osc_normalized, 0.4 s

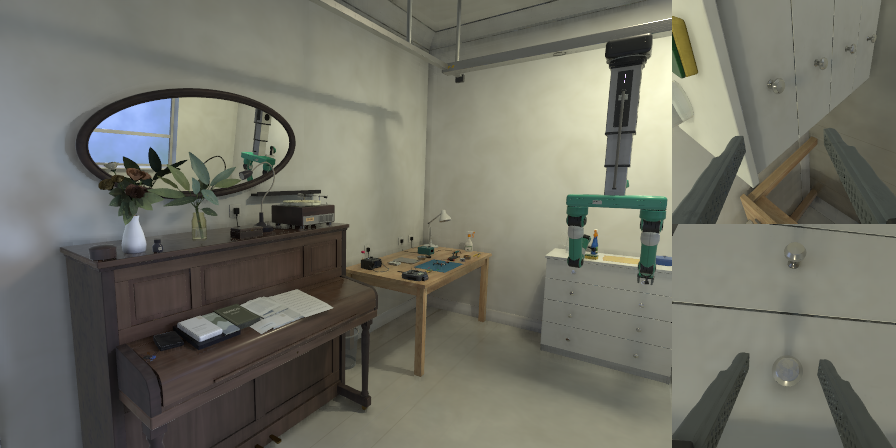R 521 -205 777, 77 0 -64, 0 100 0, 64. L 401 222 930, 66 24 -72, -74 0 -67, 73. Base. Camera -3040 -168 1554, 76 64 -13, 64 -77 0

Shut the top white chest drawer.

[-0.287, 0.015, 0.083, 0.000, 0.000, 0.000, -0.60, 0.000, 0.000, 0.000, 0.000, 0.000, 0.000, -0.83, 0.000, 0.000, 0.000]
